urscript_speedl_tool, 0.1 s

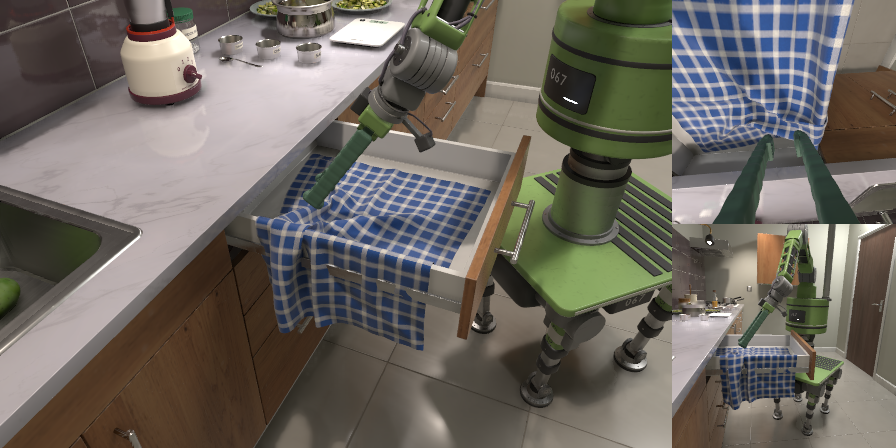R -48 560 841, -52 83 21, -36 1 -93, 40. Camera 1440, -2 61 79, 100 4 0

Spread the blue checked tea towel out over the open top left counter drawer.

speedl(in_tool([0.000, 0.005, 0.010, 0.00, 0.00, 0.00]), a=5)
rq_move(181)
